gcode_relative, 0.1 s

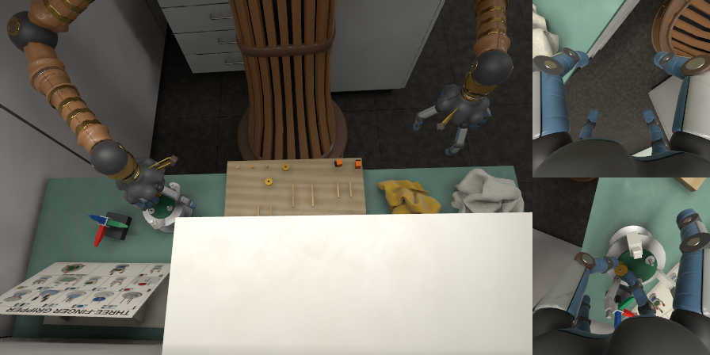R 551 -395 135, 0 0 -100, 94 -33 0, 20, tips 0 -20 178, 120 0 175, 0 20 178, -120 0 175. L 340 499 109, 0 0 -100, -1 -100 0, 150, tips 0 85 179, 85 0 179, 0 -84 179, -84 0 179. Base. Camera 861 50 1125, -33 -10 -94, -1 99 -10

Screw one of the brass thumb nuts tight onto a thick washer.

T1 G91 G1 X-0.2 Y0.3 Z0.4 A0.1 B0.1 C-10.9 S5.0
T1 M100 (thumb) 0.0 -0.5 1.1
T1 M100 (middle) 0.8 1.1 1.0
T2 G91 G1 X0.0 Y0.0 Z0.0 A0.0 B0.0 C0.0 S150.2
